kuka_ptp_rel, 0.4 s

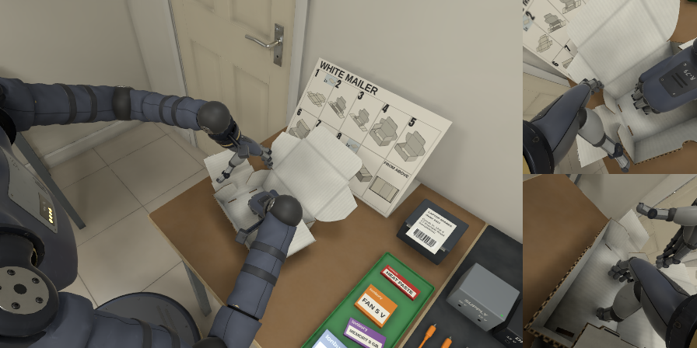R joints 31 21 -34 90 61 -75 -59, 530 -70 819, 19 2 -98, 3 100 2, 70, tips 14 4 124, 21 90 125, 4 89 125, -12 90 122, -27 90 109. L joints 58 21 -64 98 38 -94 63, 536 39 904, -21 -1 -98, -98 -1 21, 96, tips 15 31 111, 21 -126 110, 4 -126 111, -12 -127 108, -30 -122 87. Torso joints 703. Base. Camera 245 -478 1569, 37 55 -75, 84 -55 1

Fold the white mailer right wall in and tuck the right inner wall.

R: GRIP(68.1)
L: PTP_REL {A1 -2.72, A2 1.20, A3 -1.38, A4 3.94, A5 -2.71, A6 -0.07, A7 2.64}
L: SET_thumb({thumb_x 0.0, thumb_y 2.3, thumb_z -0.9})
L: SET_middle({middle_x 0.0, middle_y 0.2, middle_z 0.9})
